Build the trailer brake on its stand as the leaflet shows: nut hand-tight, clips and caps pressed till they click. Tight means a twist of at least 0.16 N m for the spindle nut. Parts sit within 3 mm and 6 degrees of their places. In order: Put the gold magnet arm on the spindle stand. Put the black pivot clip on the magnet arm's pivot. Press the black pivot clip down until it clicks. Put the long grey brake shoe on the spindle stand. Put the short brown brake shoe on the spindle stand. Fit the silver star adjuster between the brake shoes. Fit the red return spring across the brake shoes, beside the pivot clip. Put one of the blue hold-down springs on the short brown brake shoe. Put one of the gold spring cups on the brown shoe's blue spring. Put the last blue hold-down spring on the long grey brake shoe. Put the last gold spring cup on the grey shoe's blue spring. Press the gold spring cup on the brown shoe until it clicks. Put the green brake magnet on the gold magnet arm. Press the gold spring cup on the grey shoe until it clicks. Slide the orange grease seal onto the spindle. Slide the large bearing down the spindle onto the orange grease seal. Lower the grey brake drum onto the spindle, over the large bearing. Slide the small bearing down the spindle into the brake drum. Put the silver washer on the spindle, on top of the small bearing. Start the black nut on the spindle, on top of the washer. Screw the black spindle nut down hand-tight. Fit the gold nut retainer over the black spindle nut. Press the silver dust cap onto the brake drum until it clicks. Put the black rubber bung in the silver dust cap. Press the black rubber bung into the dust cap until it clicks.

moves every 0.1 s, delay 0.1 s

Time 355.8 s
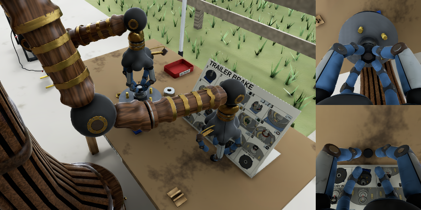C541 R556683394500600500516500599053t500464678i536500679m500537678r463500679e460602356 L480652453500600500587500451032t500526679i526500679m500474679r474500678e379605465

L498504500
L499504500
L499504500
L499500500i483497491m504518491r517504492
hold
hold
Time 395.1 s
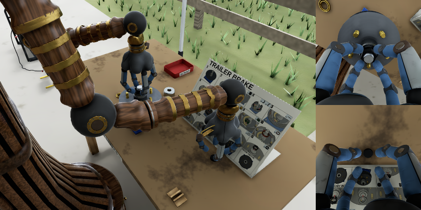C541 R556683394500600500516500599053t500464678i536500679m500537678r463500679e460602356 L480654453500600500584500555044t500533678i532500678m499468679r468500679e379605470

L499501500500452500500r497500500
L499500500500453500500t500501501i501500501
L499500500500453500500
L498501500500452500500
L498501500500452500500
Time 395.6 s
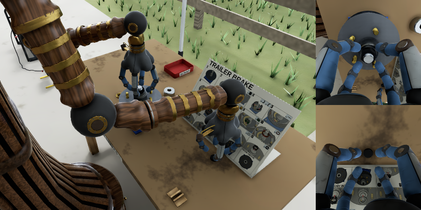C541 R556683394500600500516500599053t500464678i536500679m500537678r463500679e460602356 L480654453500600500507500600053t500536679i537500679m500464679r463500679e379605470

L499501500500453500500
L499500501500453500500
L499500500500453500500
L499500500499453500500
L499501500499452500500
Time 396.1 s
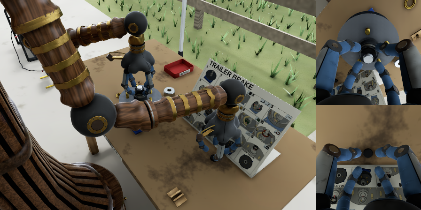C541 R556683394500600500516500599053t500464678i536500679m500537678r463500679e460602356 L480655453500600501425499567053t500536679i537500679m500464679r463500679e379605469

L499501500500452500500
L499500500500453500500
L499500500500453500500
L499501500500453500500
L499501501500452500500
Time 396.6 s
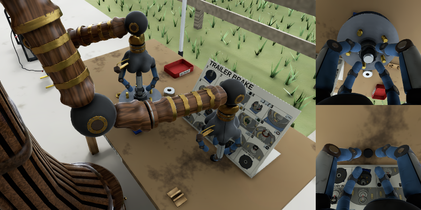C541 R556683394500600500516500599053t500464678i536500679m500537678r463500679e460602356 L480655453499600500402499481053t500536679i537500679m500464679r463500679e380605469

L498500500500452500500
L498500500500453499500
L499500500500453499500
L498501500500453500500
L498501500500453500500
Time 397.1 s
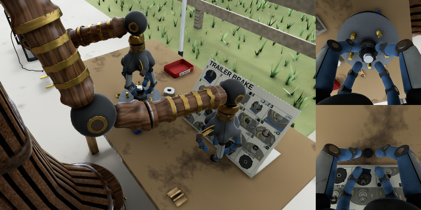C541 R556683394500600500516500599053t500464678i536500679m500537678r463500679e460602356 L480654453500600500455500411053t500536679i537500679m500464679r463500679e379605468

L499501500500452500500
L499500500500452500500
L498500500500453499500
L498500500500453499500
L498501500500465500500
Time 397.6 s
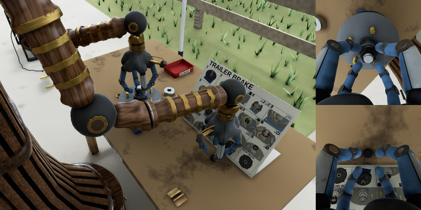C541 R556683394500600500516500599053t500464678i536500679m500537678r463500679e460602356 L480654453500600500543500410053t500536679i537500679m500464679r463500679e379605467

L499501500500485500500
hold
hold
Lt500498500i499500500m500501500
Lt500494500i495500500m500505500r505500500
Li495500500
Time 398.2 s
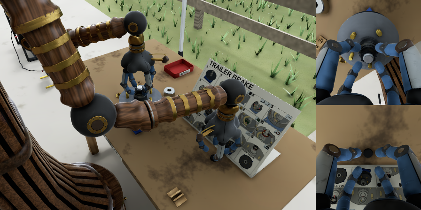C541 R556683394500600500516500599053t500464678i536500679m500537678r463500679e460602356 L480654453500600500562500422053t500536679i537500679m500464679r463500679e379605467

Lt500494500i495500500m500505500r505500500
Lt500494500i494500500m500506500r505500500
Lt500494500i494500500m500505500r505500500
Li494500500m500506500r505500500
Lt500500499i494500500m500506500r505500500
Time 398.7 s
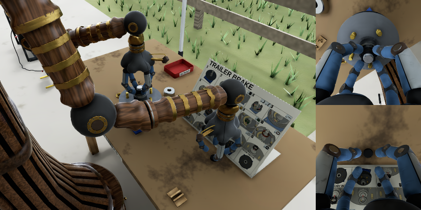C541 R556683394500600500516500599053t500464678i536500679m500537678r463500679e460602356 L480654453500600500562500422036t500527680i529500679m500471679r470500679e379605467

Li499500499m500501499r505500500
Lt500494497i494500497m500506497r504500498
Lt500487495i487500493m500513493r512500494
Lt500484493i481500490m500519490r517500490
Lt500487495i484500493m501516493r514501493
Lt500487494i483500492m501518491r515501492
hold
Lr516502492
L498500501500507500500t500485492i480500489m501521489r518502490
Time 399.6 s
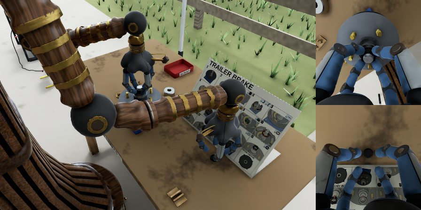C541 R556683393500600500516500599053t500464678i536500679m500537678r463500679e460602356 L480655453500600500562499422032t500525679i526500679m499474679r474499678e378605467

L498501501500518500500t500484492m501522489r519502490
L498501500500526500500
L498501500500528500500m502521489
L498502500500528500500i480499489
L498502500500527500500
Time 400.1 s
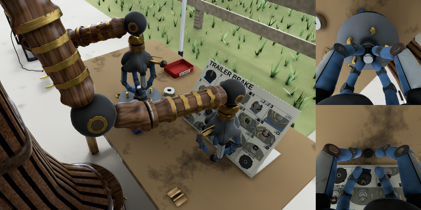C541 R556683394500600500516500599053t500464678i536500679m500537678r463500679e460602356 L480655453500600499533499405032t500525679i525500679m499474679r474500678e378605467

L498502501500527500500
L498502501501527500500
L498502501501527500500
L498501501500528500500
L498501501500528500500
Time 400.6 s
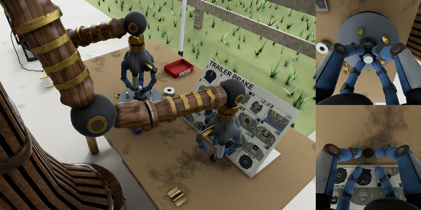C541 R556683393500600500516500599053t500464678i536500679m500537678r463500679e460602356 L480655453500600500481500402032t500525679i525500678m499474679r474500678e379605468

L498502501500527500500
L498502501500527500500
L499501501500527500500
L499501501501527500500
L498501501501527500500i480499490m503521489r519503489
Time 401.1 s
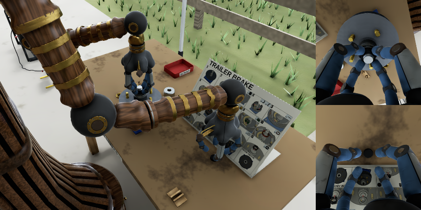C541 R556683393500600500516500599053t500464678i536500679m500537678r463500679e460602356 L480655453500600499434499424032t500525679i525500679m499474679r474500678e379605468

L499501501500528500500
L499501501500528500500
L499501501500527500500
L499501500500527500500
L499501500500527500500
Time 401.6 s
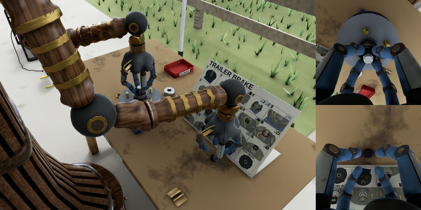C541 R556683394500600500516500599053t500464678i536500679m500537678r463500679e460602356 L480655453499600499405499468032t500525679i526500679m500474679r474500678e379605468

L499501501501527500500
L499501501501527499500
L499501500500527499500
L499501500500527500500
L499501501500527500500
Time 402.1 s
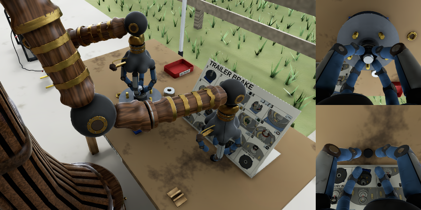C541 R556683393500600500516500599053t500464678i536500679m500537678r463500679e460602356 L480655453500600500402500519032t500525679i525500679m499474679r474500678e379605469

L499501501500527500500
L499501501500527500500
L499501501500527499500m506522489
L499502501500528499500
L499501500500500500500i483503491m510522489r521499489
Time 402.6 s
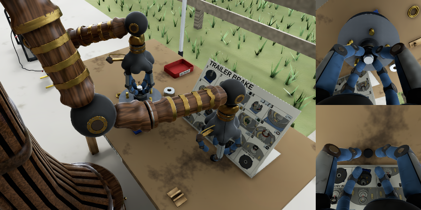C541 R556683393500600500516500599053t500464678i536500679m500537678r463500679e460602356 L480655453499600500424500565032t500525679i524497678m495474679r473502678e379605469

Li484506491m514522488
Lr520497490
hold
hold
Li481505490m511522488
L498500500500503500500
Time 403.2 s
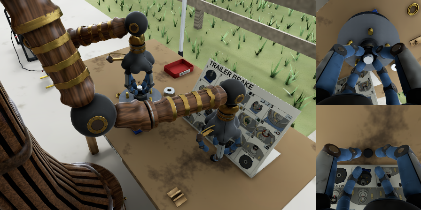C541 R556683394500600500516500599053t500464678i536500679m500537678r463500679e460602356 L480655453499600500423500564033t500526680i525498678m497474679r474502678e380605469

L498500500500506500500
L498501499500507500500t499483491i481506490m512522488r518497490
L499500500500500500500
Lt499483491m514522488r518495491
hold
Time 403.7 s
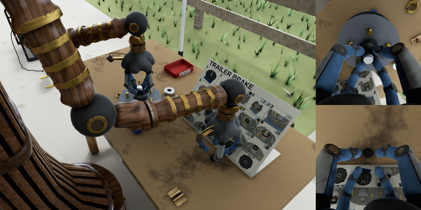C541 R556683394500600500516500599053t500464678i536500679m500537678r463500679e460602356 L480655453499600499426500567033t500526680i525499678m496473679r474502678e380605469

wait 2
Lt499484492i483504493m508521489r515496494
Lt499491496i494504498m508516492r505496498
Lt499516505i518504506m509488504r469497509
L498501500t500554507i579503503m504455508r426498505
Lt500568503i604499488m503431503r389501482
Lt500554496i594498473m497433496r416501476
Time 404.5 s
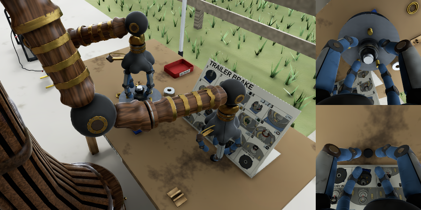C541 R556683394500600500516500599053t500464678i536500679m500537678r463500679e460602356 L480655453499600499425499567095t500562687i571502688m502447686r425499688e380605469

Lt500530494i552498474r460501480
Lt500518494m499479494r487500490
Li509500493r491500493
Lt500507497r490500492
Li502500498
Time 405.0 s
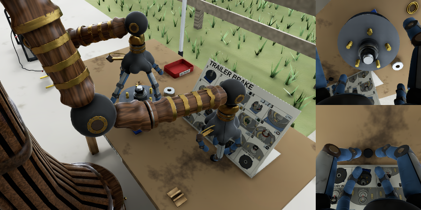C541 R556683394500600500516500599053t500464678i536500679m500537678r463500679e460602356 L480655453499600499426500567195t500609679i645500659m500392679r358500661e380605469

L499500500t500497500m500500499
L499497500t500487501m500506500
L499491500t500486501m500512500
L497486503500499500500t500490500m500512500
L494483506500498500500t500494500m500511500
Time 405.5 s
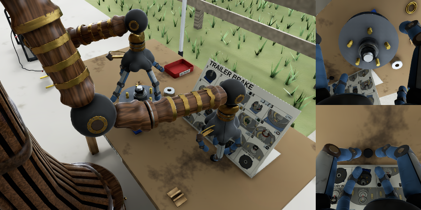C541 R556683394500600500516500599053t500464678i536500679m500537678r463500679e460602356 L480652453499600500426500567178t500598679i642500661m500400679r354500658e380605469

L489484512500495500500t500496500m500511500
L484486519500493500500t500495500m500511500
L479493526500491500500t500494500m500511500
L474500531500489500500t500493500m500511500
L472504534501488500500t500492500m500511500
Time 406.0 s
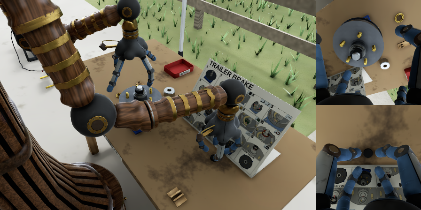C541 R556683394500600500516500599053t500464678i536500679m500537678r463500679e460602356 L472645464500600499418500557152t500589679i642500662m500417679r354500658e375606469

L471505535501487500500t500492500m500512500
L472507535501487500500t500492500m500512500
L473508534501488500500t500492500m500512500
L475513530501490500500t500492500m500512500
L479519526501492500500t500492500m500512500
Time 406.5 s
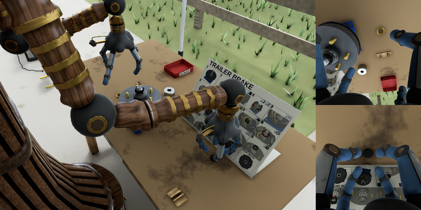C541 R556683394500600500516500599053t500464678i536500679m500537678r463500679e460602356 L458648483501600500407501536122t500576679i642500662m500435679r354500658e360607466

L483527520501495501500t500491500m500512500
L487534514501497500500t500489500m500513500
L490540510t500488499m500513496
L493543506t500487499m500513491
L495544504500500500500t500487500m500511489
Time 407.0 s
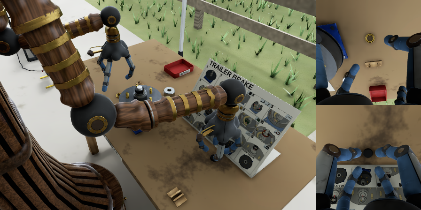C541 R556683394500600500516500599053t500464678i536500679m500537678r463500679e460602356 L451666492500600500404500529086t500560679i642500662m500454677r354500658e352607463

L497544502t500488500m500507491
L498540500t500488494m500504493
L498535499t500488489m500504495
L499526499t500489487
L499517499t500492495m500503498
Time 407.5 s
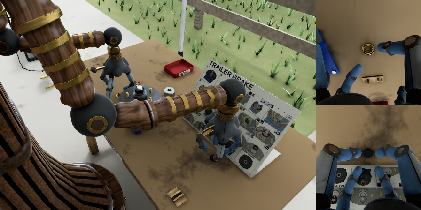C541 R556683394500600500516500599053t500464678i536500679m500537678r463500679e460602356 L450688493500600500404500529053t500539670i642500662m500466664r354500658e351607463

L499509499t500502502m500500499
Lt500500499m500501500
Lt500498495
Lt500496497m500504499r501500500
L499501500t500501500m501500500r500500499
L499503500t500500499i505500496m500499500r499500499
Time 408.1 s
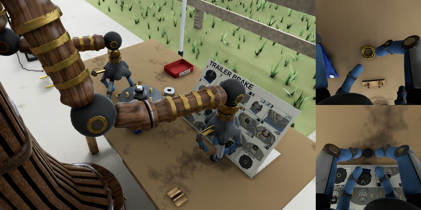C541 R556683394500600500516500599053t500464678i536500679m500537678r463500679e460602356 L450691493500600500404500529046t500533664i642500662m500468663r355500658e351607463

L500505500t500500499
L500505500t500498498
L499506500t500499499
L499506500
L499506500
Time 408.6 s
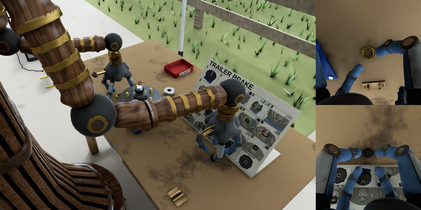C541 R556683394500600500516500599053t500464678i536500679m500537678r463500679e460602356 L450693493500600500404500529046t500533663i646500658m500467663r354500657e352607463

L499506500
L499506500
L500506500
L500506500
L499505500
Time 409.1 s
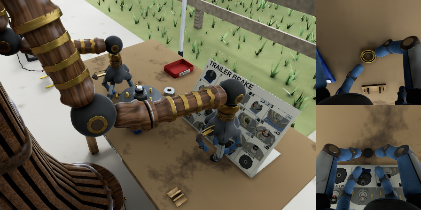C541 R556683394500600500516500599053t500464678i536500679m500537678r463500679e460602356 L450696493500600500404500529046t500533663i646500657m500467663r354500657e352607464

L499505500
L499505500
L499504500
L499503500
L499503500
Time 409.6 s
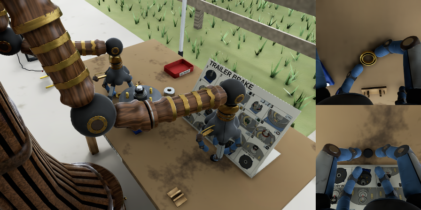C541 R556683394500600500516500599053t500464678i536500679m500537678r463500679e460602356 L450698493500600500404500529046t500533663i646500657m500467663r354500657e353607464

hold
L499502500
L499503500
L499501500
hold
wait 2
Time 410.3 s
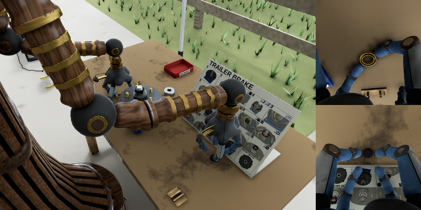C541 R556683394500600500516500599053t500464678i536500679m500537678r463500679e460602356 L450699493500600500404500529046t500533663i646500657m500467662r354500657e353607464

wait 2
Lt500501500
L499501499t500497500m500504500
hold
Lm500504500
Lt500496500m500504500
L499502499t500495500m500504500
Lm500504500
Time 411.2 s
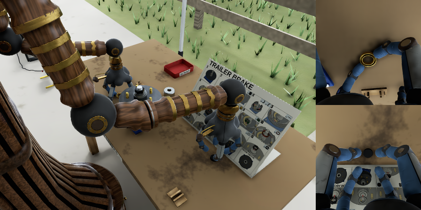C541 R556683394500600500516500599053t500464678i536500679m500537678r463500679e460602356 L450699493500600500404500529036t500528662i646500657m500473662r354500657e353607464

Lt500501500i499500500m500501500r501500501
L498502500t500499498i497500503m500504497r505500504
Lt500498498i492500506m500505497r507500506
L499501500r508500506
Li490500508m500503499r508500506
L499501500i496500503m500502499r508500506
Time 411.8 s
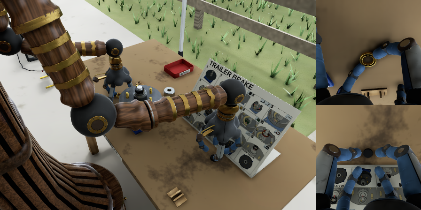C541 R556683394500600500516500599053t500464678i536500679m500537678r463500679e460602356 L450699493500600500404500529034t500527662i639500664m500474662r360500662e353607464

Lm500503499r508500506
Li498500502m501504498r508500505
Li497500502r508500505
Lt500497499i495500503m500505497r508500505
L498502499i494500505r508500505
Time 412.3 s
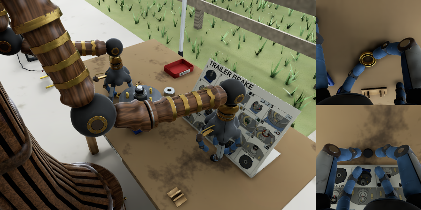C541 R556683394500600500516500599053t500464678i536500679m500537678r463500679e460602356 L450699493500600500404500529034t500527662i637500665m500474662r365500665e353607464

Li492500506
Lr508500505
Lt500496498i492500506r508500505
L499501500i493500504
L499500500
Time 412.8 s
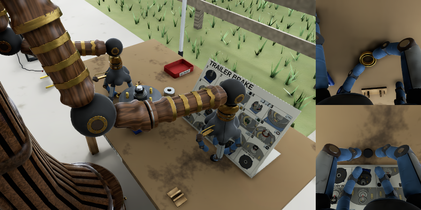C541 R556683394500600500516500599053t500464678i536500679m500537678r463500679e460602356 L450699493500600500404500529033t500527662i635500667m500474662r366500667e353607464

Li495500503r508500505
L499499499i492500505r508500505
L499497499
L499495499i492500505r508500505
L499493500i493500504r509500504
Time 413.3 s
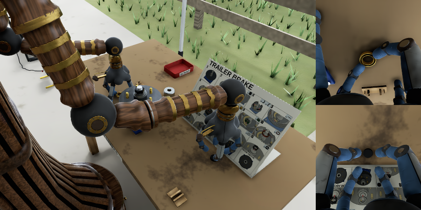C541 R556683394500600500516500599053t500464678i536500679m500537678r463500679e460602356 L450697493500600500404500529033t500527662i628500671m500474662r374500671e352607464

L499491500t500498499i497500502m500503499r506500503
L499491500t500499499i501500499m500502499r498500499
L499494500i504500497r492500496
Li506500496r491500495
Li506500496r493500496
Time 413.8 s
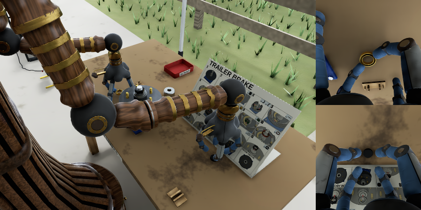C541 R556683394500600500516500599053t500464678i536500679m500537678r463500679e460602356 L450693493500600500404500529034t500527662i624500673m500474662r378500674e352607463

hold
Li503500498r497500498
L499498500
L499495500
L499489500
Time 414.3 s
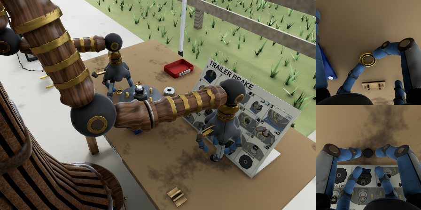C541 R556683394500600500516500599053t500464678i536500679m500537678r463500679e460602356 L450692493500600500404500529034t500527662i630500669m500474662r370500669e352607463

L498483500
L498477500
L498473499
L499470499
L500469499t500497499i498500501m500504498r502500502
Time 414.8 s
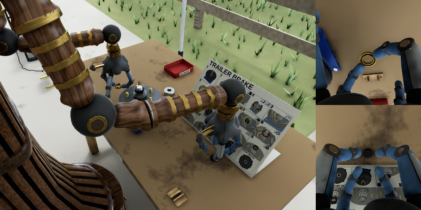C541 R556683394500600500516500599053t500464678i536500679m500537678r463500679e460602356 L450681493501600500404501529034t500527662i630500669m500474662r370500669e350607462

L502470497i496500503m500505498r504500503
L504472495t500497498i494500504m500505497r506500504
L506474492t500496498i492500505m500506497r507500504
L508475488r507500504
L510475486i495500502r506500503
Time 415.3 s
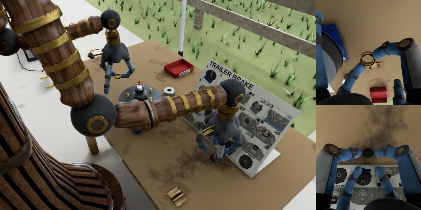C541 R556683394500600500516500599053t500464678i536500679m500537678r463500679e460602356 L452665491501600500404501529033t500527662i625500673m500474662r375500673e352607463

L511476485i496500502r505500503
L512477484i496500502r504500502
L513479483
L514482481r501500500
L515487479t500497498i502500499m499504498r498500499
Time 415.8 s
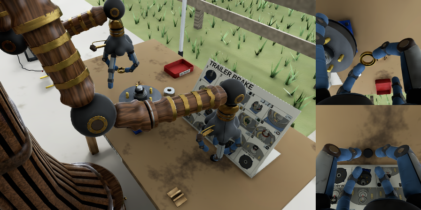C541 R556683394500600500516500599053t500464678i536500679m500537678r463500679e460602356 L459652482501600501404500529032t500526663i618500676m500474662r382500677e359607466

L516492478m499505498
L517497477t500496498i501500499m500506497r499500500
L518499476i498500500r502500500
L518500476i497500501
L518501475r502500501
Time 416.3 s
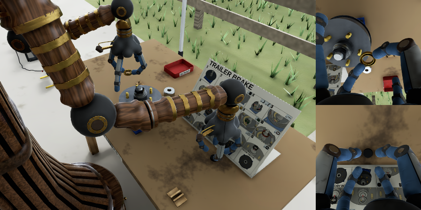C541 R556683394500600500516500599053t500464678i536500679m500537678r463500679e460602356 L468647469500600501404500529032t500526663i618500676m500474663r382500676e368607468

L518500475
L517500477
L514500481
L511500486
L507500490t500497498m500505497
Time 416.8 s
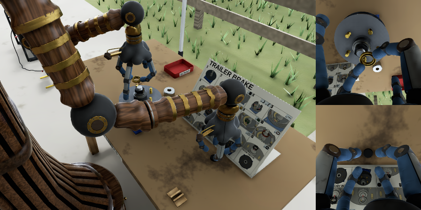C541 R556683394500600500516500599053t500464678i536500679m500537678r463500679e460602356 L478647457500600501404500529032t500526663i616500677m500474663r383500677e379605469

L503500495t500498499i505500498m500503499r496500498
L500500498i509500496r491500495
Li511500495r489500494
Li509500495m500504498r491500495
Li506500496r494500496
